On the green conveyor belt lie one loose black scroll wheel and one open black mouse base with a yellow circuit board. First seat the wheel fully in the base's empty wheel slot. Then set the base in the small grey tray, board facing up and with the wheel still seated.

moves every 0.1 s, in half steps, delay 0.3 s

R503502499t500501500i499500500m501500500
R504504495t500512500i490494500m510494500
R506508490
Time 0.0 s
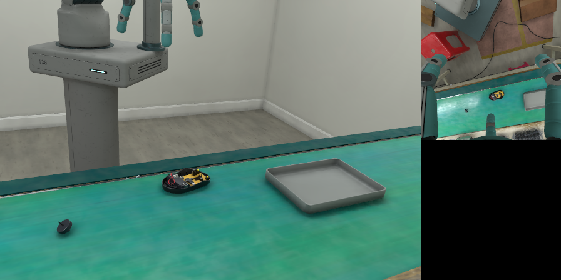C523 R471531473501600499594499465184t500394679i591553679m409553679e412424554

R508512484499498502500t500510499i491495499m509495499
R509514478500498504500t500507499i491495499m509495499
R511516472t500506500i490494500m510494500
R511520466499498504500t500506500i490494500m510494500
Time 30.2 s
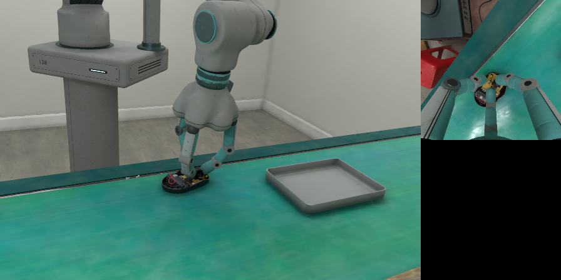C523 R493587422490599512560515421022t500479679i518511679m482510679e460471498

hold
hold
hold
hold
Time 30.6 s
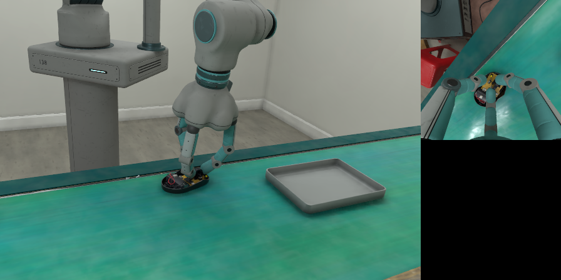C523 R493587422490599512561515422022t500479679i518511679m482510679e460471498

Ri494498497
hold
hold
hold
Rm505500498
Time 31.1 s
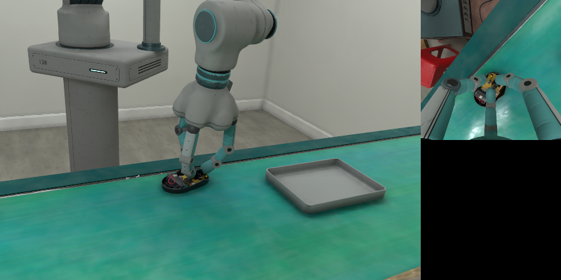C523 R493587422490599512561515422022t500479679i518510679m482510679e460471498

hold
Ri495499498
Ri495500498m505500499
hold
hold
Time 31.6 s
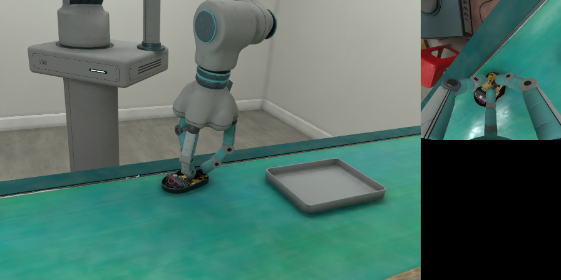C523 R493587422490599512561515422021t500479679i518510679m482510679e460471498

R501502498
hold
Rm505499497
R500504500
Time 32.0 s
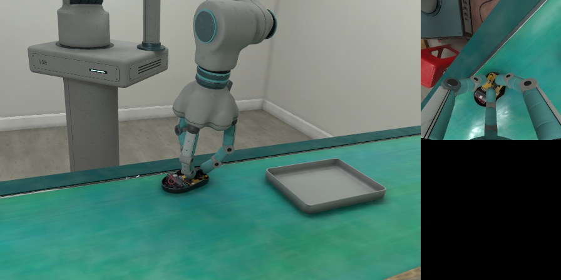C523 R493587422490599512561515422022t500479679i518510679m482511680e460471498

hold
hold
Rm505499498
Ri495500498
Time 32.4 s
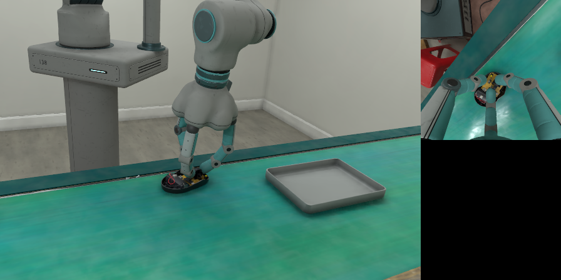C523 R493587422490599512561515422022t500479679i518510679m482511679e459471498

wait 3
R502504501
R502504501498498499500
hold
R503504499499500497500m506499498
R501504498
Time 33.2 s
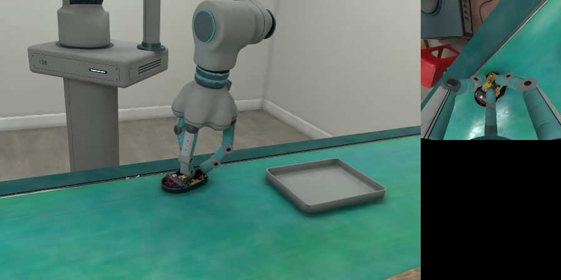C523 R493587422490599512561515422022t500479679i518510679m482511679e459471498

R501502498
R503502499498500499500i495500498
hold
hold
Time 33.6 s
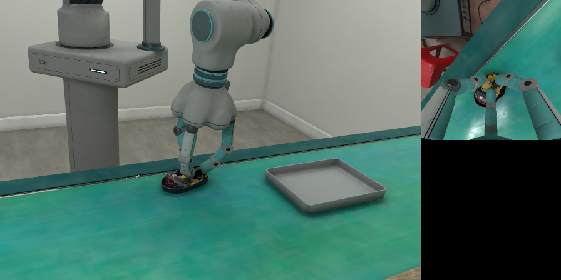C523 R492587422491599511562514422022t500479679i518510679m482511679e459470498

hold
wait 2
R501504498
hold
hold
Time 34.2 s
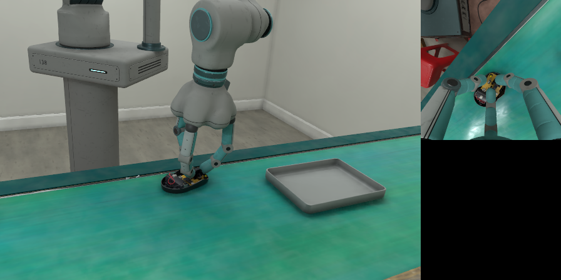C523 R493587422492599510562513422022t500479679i518510679m482511679e459469499

hold
Ri495500498
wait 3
Rm505499497
R502502501
R500504500
R500504500m505499498
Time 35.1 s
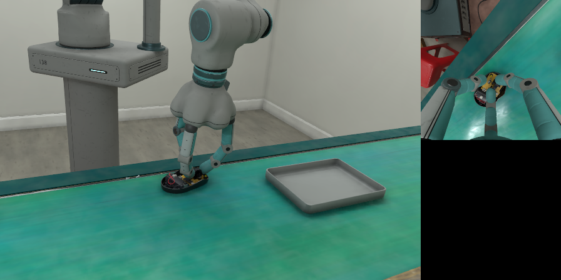C523 R492587422492599510562513422022t500479679i518510679m482510679e459469499

hold
hold
hold
R503504499500498500500
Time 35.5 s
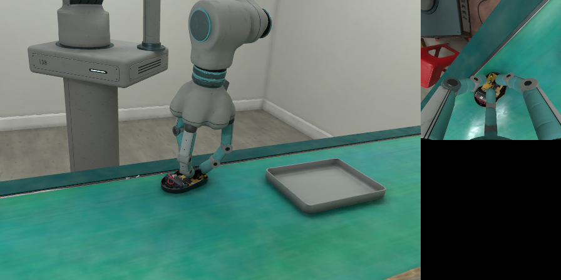C523 R492587422492599510562513422022t500479679i518511679m482510678e458469499

hold
R503502499500496500500m505499499
hold
R500502500500496500500
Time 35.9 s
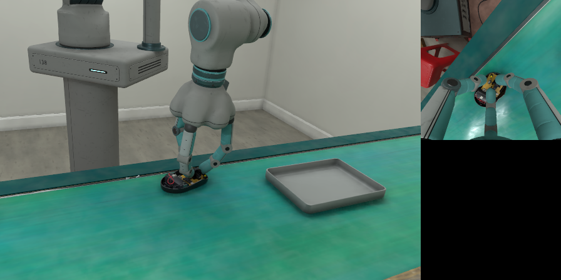C523 R492587422492599510562513423022t500479679i518511679m482510678e458469499

R500504500m505499498
hold
hold
hold
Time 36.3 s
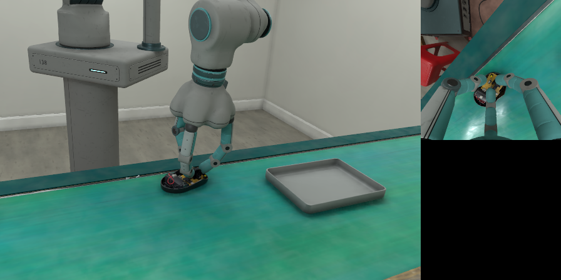C523 R492587422492599509564512424022t500479679i518511679m482510679e458468499

hold
Ri495499498
hold
R502502501
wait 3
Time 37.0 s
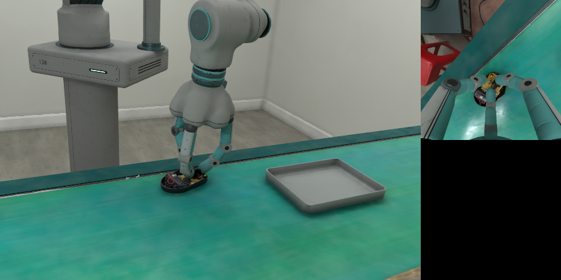C523 R492587422492599509565512425022t500479679i518511679m482510679e458468499

hold
R500504500i495498497m504500497
hold
hold
hold
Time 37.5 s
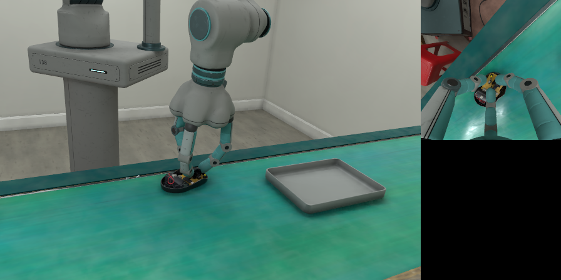C523 R492587423492599509565512425022t500479679i518511679m482510679e458468499

hold
R503502499500498500500i495500499m505499499
R501504498
hold
